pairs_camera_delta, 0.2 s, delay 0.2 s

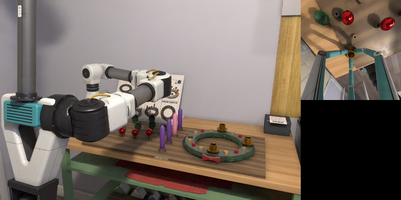R -273 151 1313, 1 97 25, 18 25 -95, 23, tips 0 -17 199, 16 9 199, -16 9 199. Base. Camera 1371, -1 -97 -25

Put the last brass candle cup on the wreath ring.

position x=+29 y=-49 z=-18 rotation rx=+0.1 ry=-11.3 rz=-2.8 grip=-15 thumb thumb_x=+0 thumb_y=+8 thumb_z=-2 index index_x=-13 index_y=-7 index_z=-5 middle middle_x=+13 middle_y=-7 middle_z=-5
